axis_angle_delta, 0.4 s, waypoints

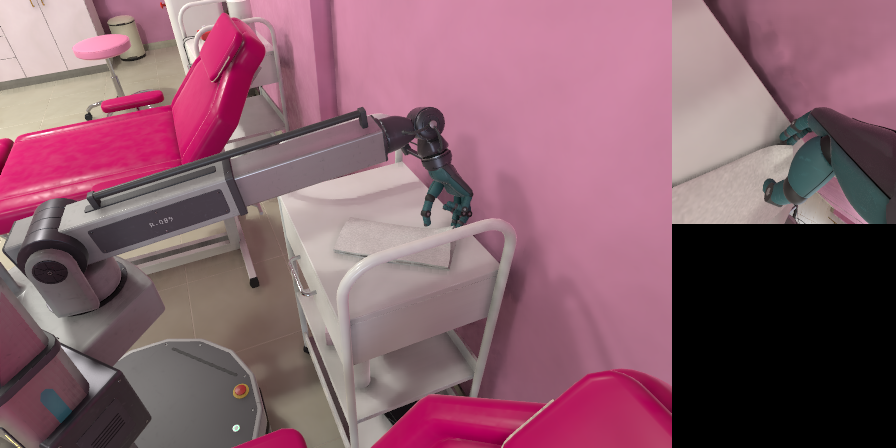R 498 -643 793, -59 2 -80, 53 -74 -41, 60, tips 15 10 122, 23 85 123, 6 85 123, -8 32 78, -18 32 70. Camera -300 -795 1453, 68 36 -63, 42 -90 -7

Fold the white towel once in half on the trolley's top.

position: 2.3 2.2 2.0; rotation: -0.91 0.40 0.12 0.3; gripper: 6.1; thumb: 0.0 0.0 0.0; index: 0.1 0.1 0.0; middle: 0.0 0.0 0.0; ring: 0.0 0.0 0.0; little: 0.1 0.1 0.1
